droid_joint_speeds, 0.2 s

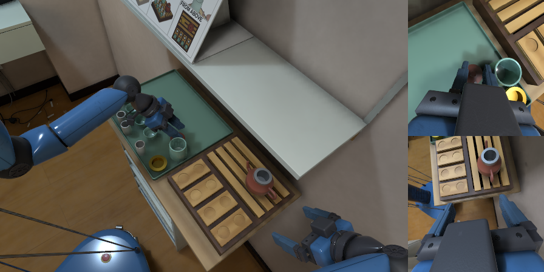R joints 12 38 58 40 -108 -102, 619 -188 164, -10 64 -76, 99 16 0, 94. L joints 18 -3 99 31 -72 -55, 514 242 57, 52 -35 -78, -55 -83 0, 32. Torso joints 785. Base. Camera 326 -233 778, 29 48 -83, 89 -45 5

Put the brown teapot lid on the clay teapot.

[0.00, 0.00, 0.00, 0.00, 0.00, 0.00, 0.00, -0.01, 0.00, -0.06, 0.01, 0.06, -0.04, 0.69, 0.000, 0.000, 0.000, 0.00]
